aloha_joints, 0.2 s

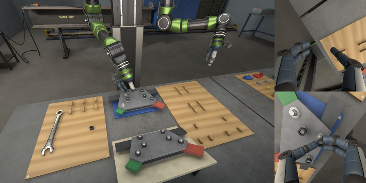R joints -13 -17 101 15 -46 156, 400 -124 61, 0 0 -100, -86 -50 0, 12, tips 0 -14 129, 12 14 130, -12 14 130. L joints 52 -6 108 40 -97 101, 349 452 164, -1 0 -100, 83 -56 0, 55, tips 0 37 146, 12 -35 146, -12 -36 146. Torso joints 843. Base. Camera 969 -243 537, -74 24 -63, 28 96 4
[0.910, -0.099, 1.884, 0.700, -1.700, 1.758, 0.44, 0.000, 0.037, 0.146, 0.012, -0.035, 0.146, -0.012, -0.036, 0.146, -0.231, -0.292, 1.754, 0.262, -0.800, 2.727, 0.09, 0.000, -0.014, 0.129, 0.012, 0.014, 0.130, -0.012, 0.014, 0.130, 0.843, 0.000, 0.000, 0.000]

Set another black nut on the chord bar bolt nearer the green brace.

[0.910, -0.099, 1.885, 0.700, -1.699, 1.757, 0.44, 0.000, 0.037, 0.146, 0.012, -0.035, 0.146, -0.012, -0.036, 0.146, -0.211, -0.283, 1.731, 0.281, -0.790, 2.695, 0.00, 0.000, -0.011, 0.128, 0.012, 0.012, 0.129, -0.012, 0.012, 0.129, 0.843, 0.000, 0.000, 0.000]
